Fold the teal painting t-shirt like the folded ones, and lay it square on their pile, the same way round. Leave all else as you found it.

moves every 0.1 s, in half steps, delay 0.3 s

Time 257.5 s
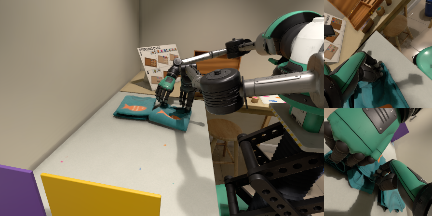C528 R509598457476597493470486406000t517547621i525558625m504555625r488550622l473553609e604531494 L540599445493598480469479407000t515461625i523447626m506449625r487453621l473451609e540538350

R503504509496500501500 L505502511496500501500
R501506507496500501500 L504506510496500501500
R503510506496500501500 L504508507496500501500
R503510503 L503508503497500503500
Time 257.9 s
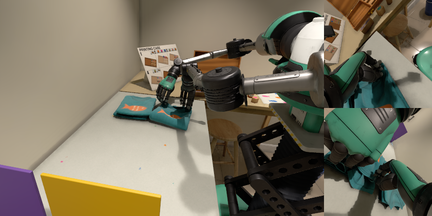C528 R509599459475596491469483406000t517547621i525558625m504555625r488550622l473553609e605531494 L541599447493597478470477408000t515461625i523447626m506449625r487453621l473451609e542537354

R501508501499500501500 L501506501
L501504501499500501500
hold
hold
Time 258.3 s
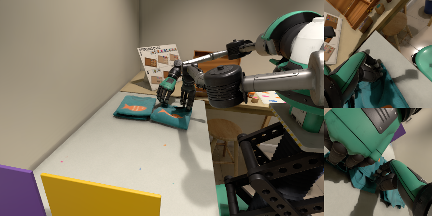C528 R510601460474596488469480407000t517547621i525558625m504555625r488550622l473553609e605532494 L542601449491596475470473408000t515461625i523447626m506449625r487453621l473451609e544537357

Lt505461479
L500498500501500499500i496521490
R501498507501500499500t501514493i495487495m500496497r499505501l499505500 L503498506503500497500t503473487i497512494m499503497r499494501l498495501
R502496514506500497500t499492501i497501499m500508500r499514501l499512501 L504496513507500496500t501497497i498495499m498490500r499486501l497485501
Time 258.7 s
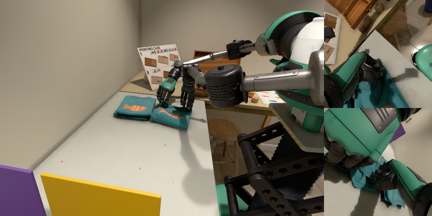C528 R510601460474596488469480407000t517547621i525558625m504555625r488550622l473553609e605533494 L542602449491596474470472409000t515461625i523447626m506449625r487453621l473451609e544537358

R505494517509500497500t498477504i497511500m500512500r500518500l500519500 L505494517510500496500t501515499i499485500m499483500r500478501l499480500
R507494516509500497500t499474504i498513500m500515501r501512499l500514500 L504496516509500497500t501520500i499484500
R507496516507500499500i499512500m500510500r501509499l501509499 L504496516507500499500t500520501i500486499m500488500r501489499
R507496516506500497500t500493500i500504500m500505500 L505496517506500497500t500508500i500494499m500494500l501494499
